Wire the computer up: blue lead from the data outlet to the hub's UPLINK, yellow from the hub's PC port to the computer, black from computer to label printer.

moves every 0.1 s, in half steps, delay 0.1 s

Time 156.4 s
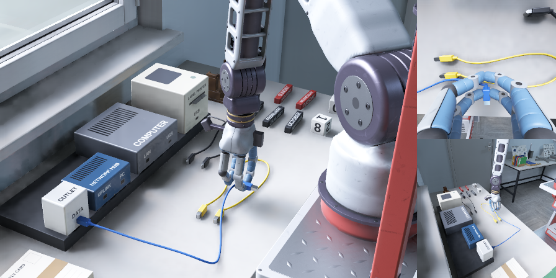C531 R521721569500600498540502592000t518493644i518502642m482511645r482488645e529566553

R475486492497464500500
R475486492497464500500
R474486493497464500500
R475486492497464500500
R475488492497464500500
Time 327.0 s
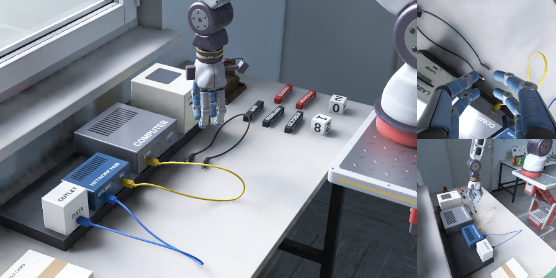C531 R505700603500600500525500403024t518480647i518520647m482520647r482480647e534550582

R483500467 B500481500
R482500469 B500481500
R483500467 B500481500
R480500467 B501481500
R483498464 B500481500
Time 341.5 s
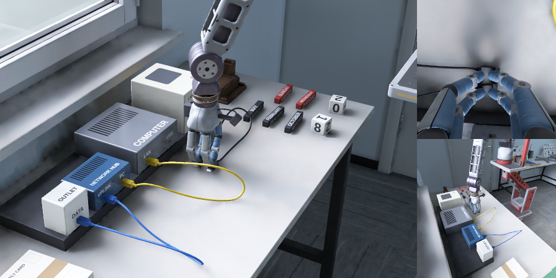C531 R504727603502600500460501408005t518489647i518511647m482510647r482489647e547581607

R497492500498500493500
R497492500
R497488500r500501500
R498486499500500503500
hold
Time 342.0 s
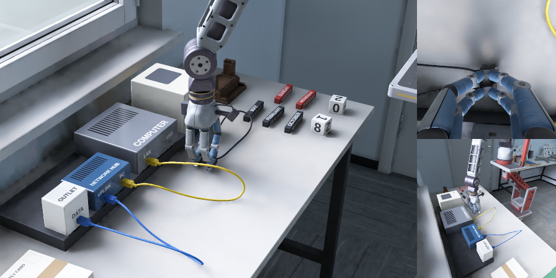C531 R503725604506600498460501408005t518489647i518511647m482510647r482488647e547580608

R500496500
hold
hold
hold
R502500501500492500500t500499500i500501500m500501500
R502498501500484500500t500498500i500502500m500502500r500499500
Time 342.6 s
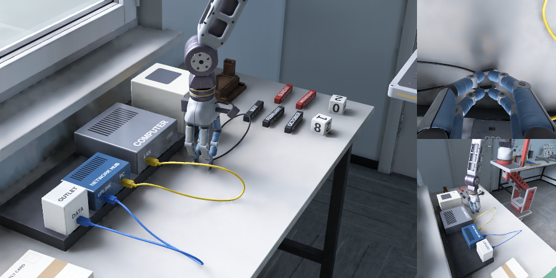C531 R503724604505600498460500408005t518489647i518511647m482510647r482489647e547579608

R502494504500474500500
R502492504499468502500r500498500
R500492506499464502500t500499500i500501500m500502500
R499494504500464503500t500499500i500502500r500498500
R499494504502464501500t500498500
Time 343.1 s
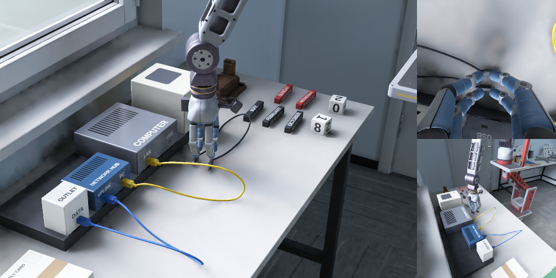C531 R503722605504600499487500401010t518487647i518513647m482513647r482487647e548578608

R502494504500464500500m500501500r500498500
R500496506499464502500i500501500m500501500
R499498507499466502500t500499500i500501500m500502500r500498500
R499498507499466502500i500501500r500499500
R499498507500464500500t500499500i500502500r500499500
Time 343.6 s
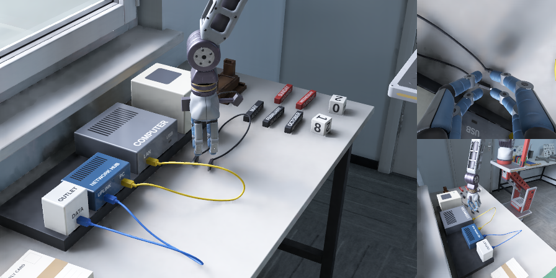C531 R503722606503600500515499401014t518485647i518515647m482515647r482485647e548577608

R500500506500464500500t500499500m500501500r500499500
R500500506500464503500t500499500m500501500
R500500506499464502500t500499500r500499500
R499498507499464502500t500499500i500501500m500501500r500499500
R498500506500466500500t500499500m500501500r500499500
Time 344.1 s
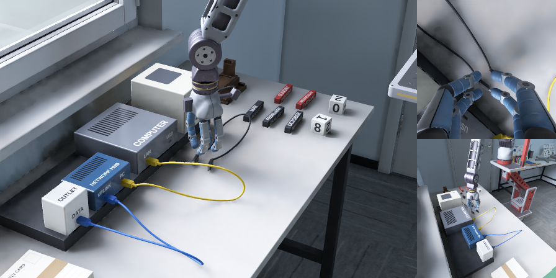C531 R503721608502600500548499412017t518484647i518516647m482516647r482484647e548576610

R499500507502466501500t500499500i500502500m500502500r500498500
R499500507499464502500t500499500i500501500
R499498507499464502500t500499500i500501500
R500498506499464502500t500499500i500501500
R499498504502464501500t500498500m500501500r500499500
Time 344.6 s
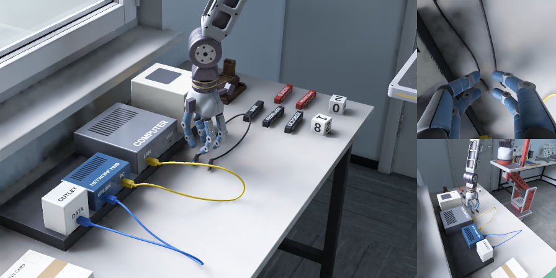C531 R503721609501600500570499428019t518482647i518518647m482518647r482482647e548576611

R500500506500464500500i500501500
R499498504499464502500i500501500m500501500r500499500
R500500506499466502500i500501500m500501500r500499500
R500498506499466502500i500501500
R502500504500472500500
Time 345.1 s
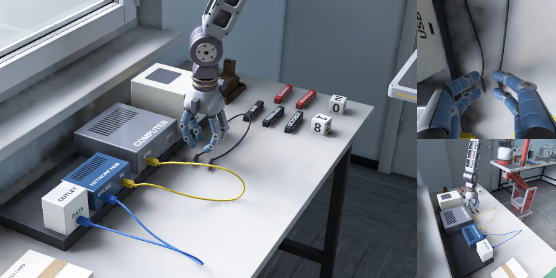C531 R503721611500600500590500456023t518481647i518519647m482519647r482481647e549575612

R500500503500480500500
R500500503500490500500
hold
hold
hold
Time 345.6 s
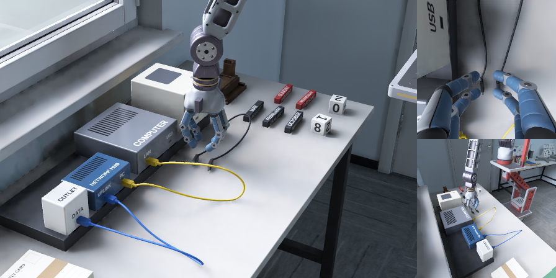C531 R503721611500600500593500464023t518481647i518520647m482519647r482481647e549575612

hold
R503504497500498500500
R507506492500496500500t500501500i500498500m500499500r500501500
R512510489502494501500i500499500
R516510487502492501500t500502500i500498500m500498500r500502500
R517512486500492500500t500504499i500494498m500494498r500506498
R516512487500492500500t500501500i500499500m500499500r500501500
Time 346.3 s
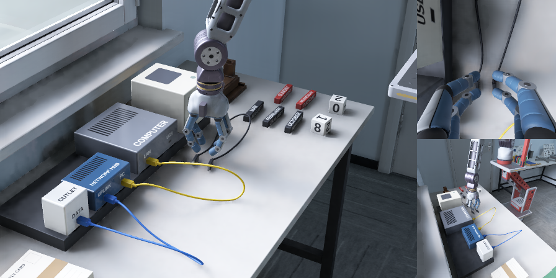C531 R506723609500600500595500469020t518482647i518518647m482518647r482482647e549576611

R512516489500494500500
R509518492500496500500
R507524495
R505524497
R501520498
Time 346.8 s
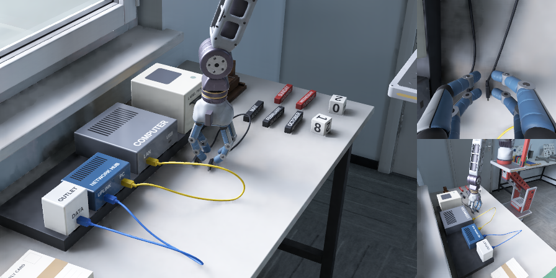C531 R508728607500600500596500472018t518483647i518517647m482517647r482483647e547579609

R500514497
hold
hold
hold
hold
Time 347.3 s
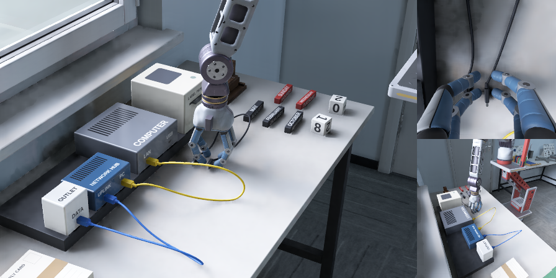C531 R508730607500600500596500472018t518483647i518517646m482517647r482483647e547581608

Rt500501500i500499500m500499500r500501500
R500498500t500507497i500490496m500490496r500511496
Rt500501500i500499500m500499500r500501500
R500498500t500503501i500497501m500497501r500503501
Rt500501502i500499502m500499502r500496502
Rt500504501i500497501m500497501
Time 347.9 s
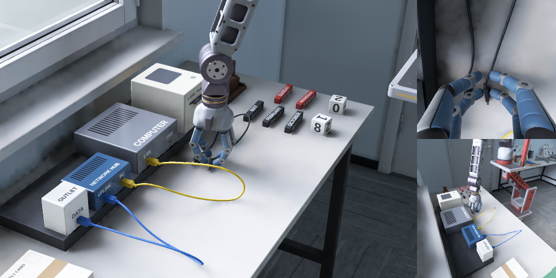C531 R508729607500600500596500472010t518487647i518513647m482513647r482486647e547580608

Rt500513494i500482492m500482492r500519492
Rt500502500i500499500m500498500r500502500
Rt500503499i500497499m500496499r500504499
Rt500496502i500506503m500502501r500502501
hold
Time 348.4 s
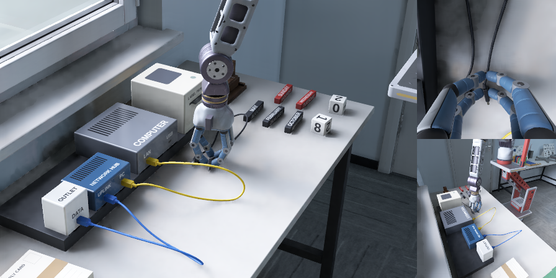C531 R508729607500600500596500472000t518492646i518507645m482510646r482488647e547580608

Ri500505502r500503500
Rr500503499
Ri500503501r500503499
Rm500499500r500503499
Rr500503499
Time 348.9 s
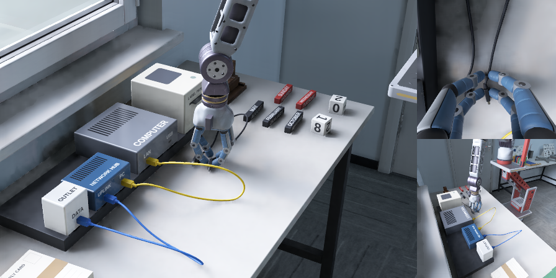C531 R508729607500600500596500472006t518490647i518512647m482512647r482489647e547580608

Ri500499500m500498500
Rr500503499
Rt500501500i500497499
Rt500505500i500494499m500499499r500501499
Ri500494499
Rt500505500i500494500r500501500
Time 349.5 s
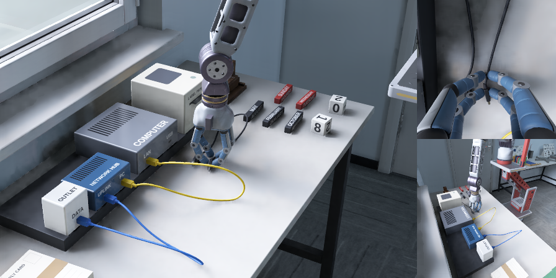C531 R508729607500600500596500472001t518492647i518509647m482512647r482489647e547580608

Rt500505500i500494500r500501500
Rt500506500i500493499
Rt500503499i500496498m500498499r500502499
Rt500515492i500477488m500480491r500521490
Rt500528481i500460471m500462476r500539475
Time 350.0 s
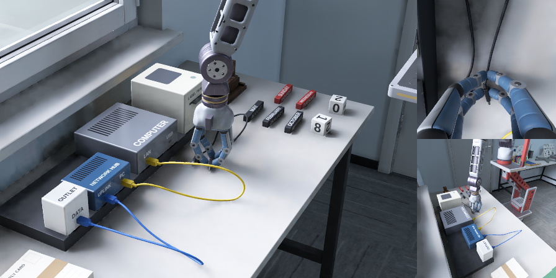C531 R508729607500600500596500472000t518496647i518507648m482510646r482490647e547580608

Rt500536472i500450455m500452461r500548460
Ri500451456m500454462r500547461
Rt500532475
Rm500455463
R503496500
R506488500
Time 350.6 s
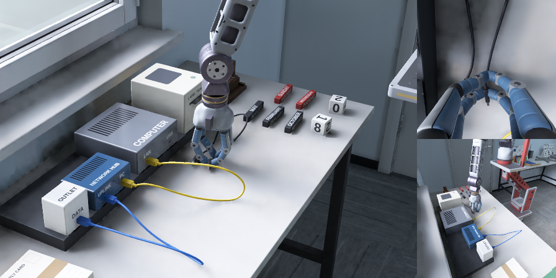C531 R508729607500600500596500472000t519500645i518506647m482508645r482491646e547580608

R513484498500498500500
R521486494
R529492494500496500500
R532494493
R535496493500496500500
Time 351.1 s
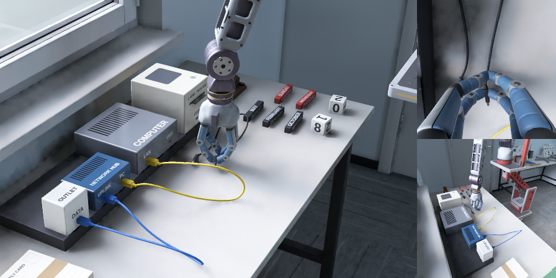C531 R513726606500600500597501474000t519500645i518506647m482508645r482491646e549576608

R533496492500496500500
R532496493500496500500
R532500496500496500500
R535502496498496499500
R535504496498496499500
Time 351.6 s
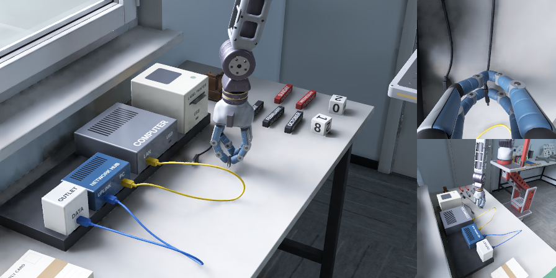C531 R522726604499600500597501477000t519500645i518506647m482508645r482491646e550573606

R534502497500496500500
R535504499500496500500
R534504497500496500500
R534506497500496500500
R528508498
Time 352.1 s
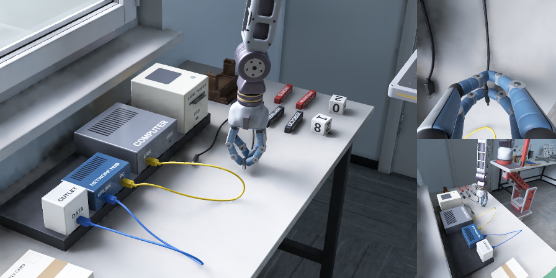C531 R530727604500600500598500480000t519500645i518506647m482508645r482491646e551572605

R517512499
R507512498
hold
hold
hold
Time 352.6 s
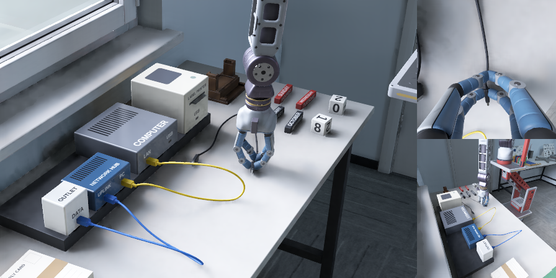C531 R533729603500600500598500481000t519500645i518506647m482508645r482491646e550573605

hold
hold
hold
hold
hold
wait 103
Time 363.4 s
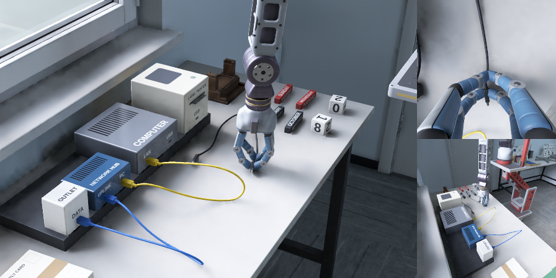C531 R533729603500600500598500481000t519500645i518506647m482508645r482491646e550573605

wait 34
Rt500531476i500452457m500455464r500547462
Rt500522484i500461470m500464475r500538474
Rt500503496i500486490m500486493r500516492
Rt500488501i500506498m500503500r500498500
Rt500486502i500509499m500506501r500495500
Rt500489502i500511501m500506501r500495500
Rt500495501i500507501m500505501r500496500
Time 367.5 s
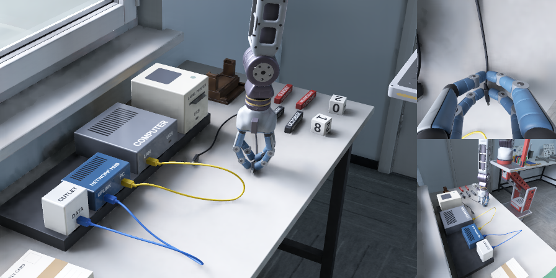C531 R533729603500600500598500481002t519491645i518509645m482511646r482488646e550573605

Ri500502500m500501500r500498500
Rt500498500i500502500m500502500r500498500
Rt500495500i500504500m500504500r500496500
hold
hold
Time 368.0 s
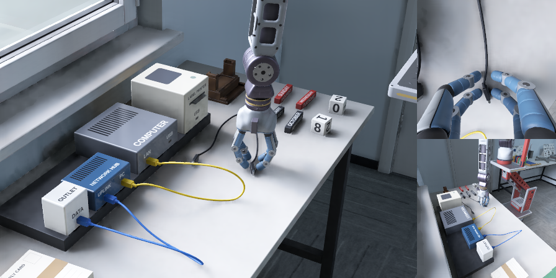C531 R533729603500600500598500481020t519482646i518518646m482518647r482482646e550573605

hold
R502492501
R502480501
R495472503
R488470505500502500500
R482470506500510500500
